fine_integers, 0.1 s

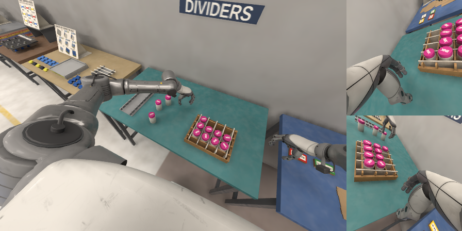R 516 -363 172, 0 0 -100, 77 63 0, 55, tips 13 15 134, 26 86 136, 7 87 135, -11 43 71. L 661 176 135, -1 -1 -100, -63 78 0, 56, tips 13 -14 134, 26 -87 135, 7 -87 136, -11 -43 71. Base. Camera 123 29 735, 54 24 -81, 41 -91 0
51637,-36261,17241,-13439,-28394,-36,5501,1276,1509,13399,2551,8603,13577,699,8657,13541,-1069,4335,7092,66086,17589,13533,10455,-29505,106,5606,1262,-1440,13425,2573,-8657,13539,694,-8676,13555,-1100,-4329,7134,0,0,0

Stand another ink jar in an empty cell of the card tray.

51656,-36270,17218,-13438,-28398,-45,5540,1325,1511,13405,2564,8648,13576,701,8582,13537,-1123,4326,7035,67696,22798,13046,10526,-29507,71,5613,1246,-1454,13425,2572,-8729,13537,690,-8764,13550,-1099,-4329,7145,9,-6,0
